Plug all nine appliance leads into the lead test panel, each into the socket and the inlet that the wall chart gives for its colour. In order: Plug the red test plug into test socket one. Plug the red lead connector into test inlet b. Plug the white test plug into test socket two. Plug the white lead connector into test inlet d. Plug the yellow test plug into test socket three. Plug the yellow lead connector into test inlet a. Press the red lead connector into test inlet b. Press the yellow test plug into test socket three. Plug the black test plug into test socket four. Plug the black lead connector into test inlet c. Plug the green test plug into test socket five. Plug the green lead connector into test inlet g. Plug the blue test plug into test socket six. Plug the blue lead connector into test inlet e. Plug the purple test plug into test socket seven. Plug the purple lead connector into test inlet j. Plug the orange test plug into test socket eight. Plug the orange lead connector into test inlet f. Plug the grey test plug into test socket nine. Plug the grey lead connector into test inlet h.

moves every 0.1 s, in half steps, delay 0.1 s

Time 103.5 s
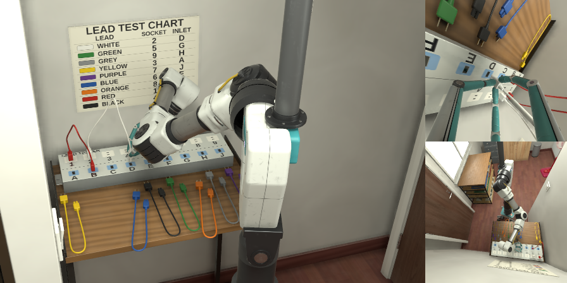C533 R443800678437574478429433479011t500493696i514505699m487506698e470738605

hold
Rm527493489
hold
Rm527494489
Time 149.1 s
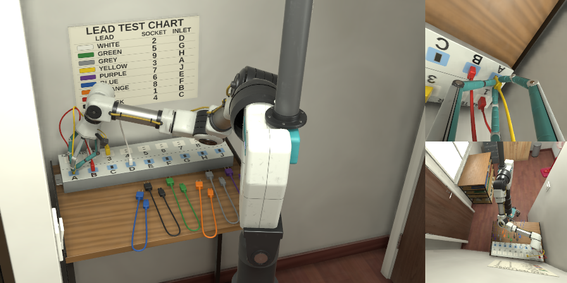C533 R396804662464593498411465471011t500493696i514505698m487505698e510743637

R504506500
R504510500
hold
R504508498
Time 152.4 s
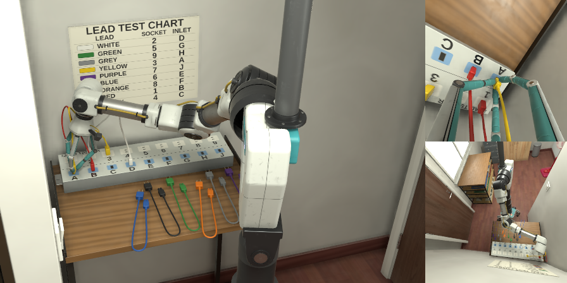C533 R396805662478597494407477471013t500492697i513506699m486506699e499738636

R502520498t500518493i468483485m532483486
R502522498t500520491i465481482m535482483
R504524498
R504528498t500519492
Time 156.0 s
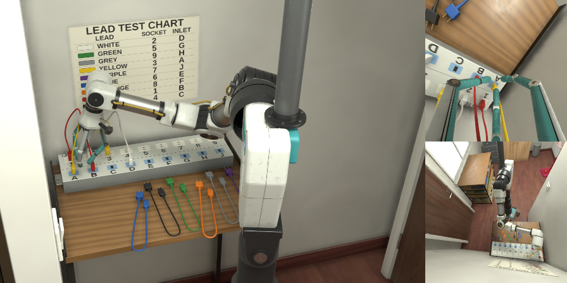C533 R406792653476597496410476464029t500480699i518510700m481511700e512741640

R535486449538430517500m501499500
R533490455542430515500
R531494457544430513500m502499500
R529496461546432511500
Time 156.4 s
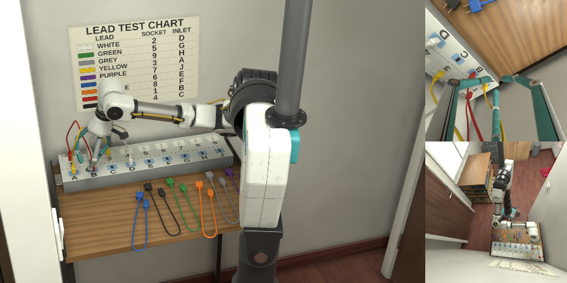C533 R412790646466594506433481428030t500479699i519511700m481510700e525740644

R527498463548432509500m502501499
R525496463550432509500
R525494461554432507500m500506500
R525490459556432507500m498510501e541466525
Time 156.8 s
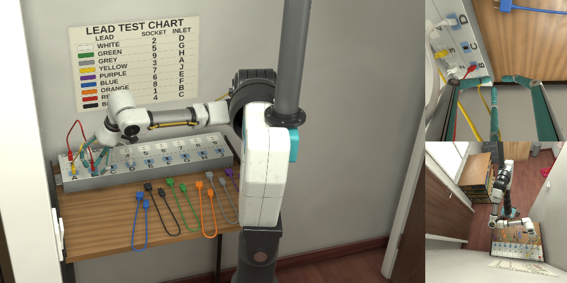C533 R415791644458589516465501406026t500479699i519511700m484502698e534735649

R525488455560434507500m497514501e537466523
R527488451562434505500m495518502e532468521
R527488447564434505500m492522502
R527488443566432502500m490526503
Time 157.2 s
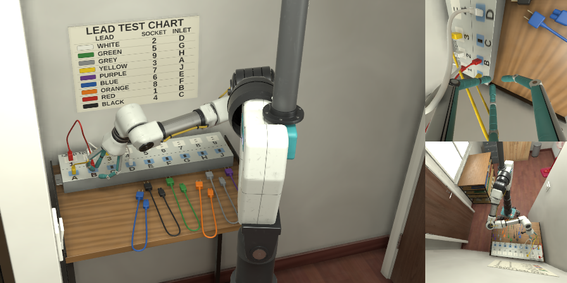C533 R418793643452584526499529404023t500479699i519511700m490497697e538730653

R529494447568434500500m487525502
R525504453570438494500m484524502
R523510457572442492500m482524501
R529520475574450490500m491506500
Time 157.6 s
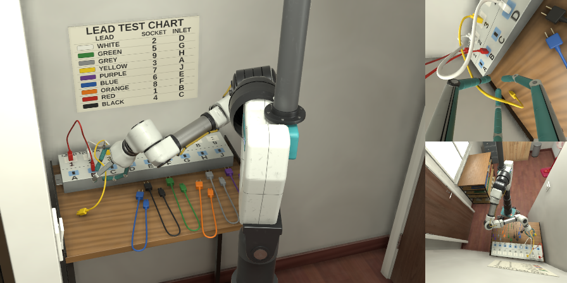C533 R421793637441574534531559425035t500479699i519511700m480522700e541725656

R526538501566456488500m503489500
R522548519548468491500m506486500
R519546528530480493500m505490500
R513532522
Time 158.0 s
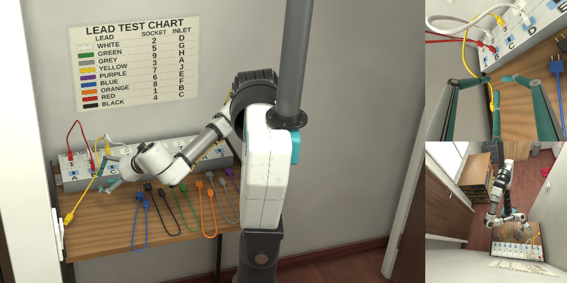C533 R425798636436563543549577459032t500479699i519511700m480513700e541726655

R508516512
hold
hold
hold
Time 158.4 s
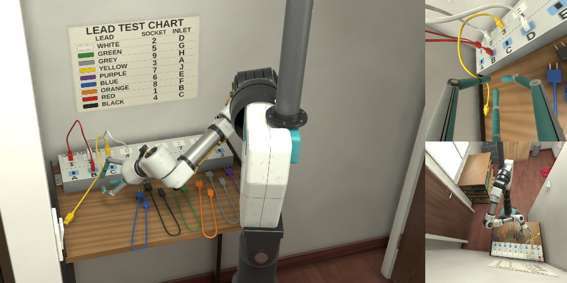C533 R426801639435562544550578463030t500479699i519511700m481511700e542726656

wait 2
R500496498
hold
R500496496
hold
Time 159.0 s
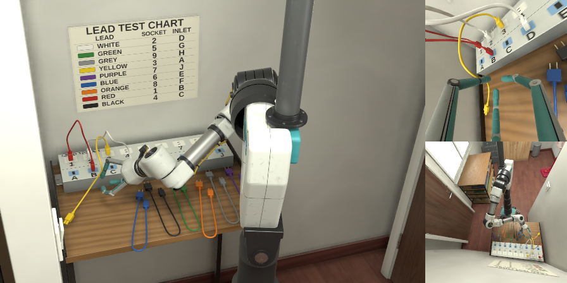C533 R426801639435562544550578463030t500479699i519511700m481511700e542726656

hold
hold
B499500499
B490498494
B476496484
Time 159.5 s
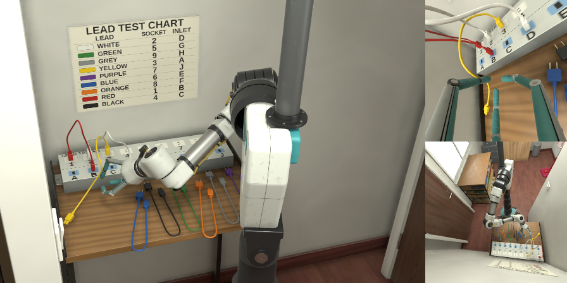C533 R426801639435562544550578463030t500479699i519511700m481511700e542726656

B461494475
B454493470
B455493471
B466495478
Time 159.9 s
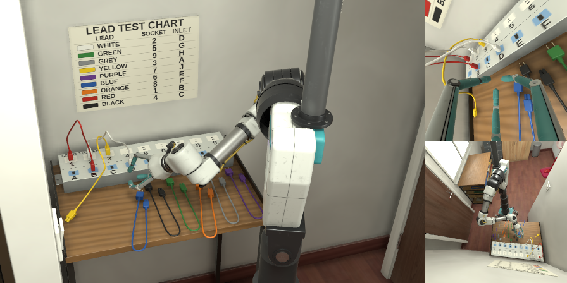C533 R451801649439562548547578460030t500479699i519511700m481511700e564725658

B482498489
hold
R492498494
hold
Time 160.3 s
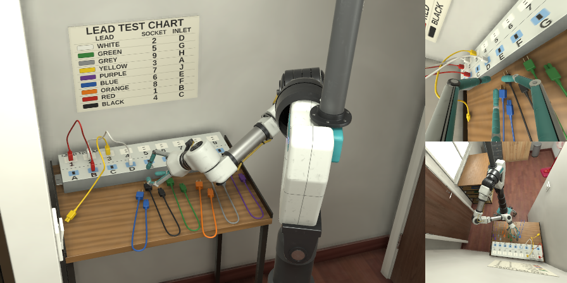C533 R461801653440562550546578458030t500479699i519511700m481511700e578726658

hold
hold
hold
hold
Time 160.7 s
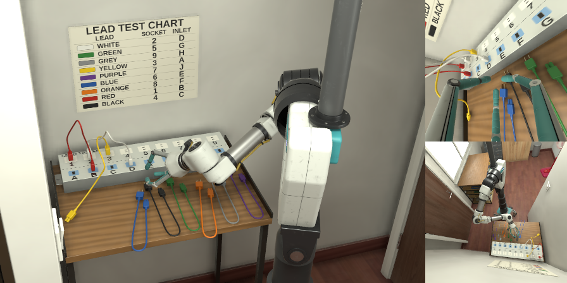C533 R461801653440562550546578458030t500479699i519511700m481511700e578726658

hold
hold
B504501502
B515504509
